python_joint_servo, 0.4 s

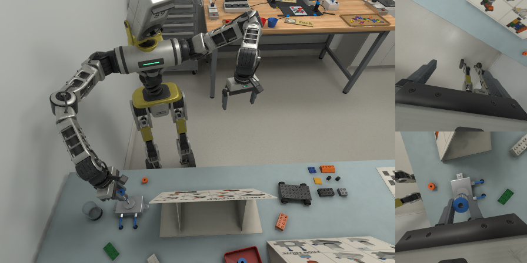R joints 97 29 -113 51 -61 72 117, 603 -228 146, 5 23 -97, 98 -20 0, 30. L joints -38 132 49 91 122 -92 31, 446 300 344, 0 0 -100, 0 -100 0, 110. Torso joints 484. Base. Camera 1025 -32 958, -61 17 -77, 28 96 -1
right.servo_j([1.685, 0.502, -1.974, 0.885, -1.058, 1.255, 2.048])
right.gripper.move(0.030)
left.servo_j([-0.669, 2.303, 0.857, 1.584, 2.123, -1.598, 0.541])
left.gripper.move(0.110)
torso.move(0.484)
base.move(0.000, 0.000, 0.000)

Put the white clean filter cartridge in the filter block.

right.servo_j([1.669, 0.497, -1.975, 0.876, -1.060, 1.245, 2.042])
right.gripper.move(0.018)
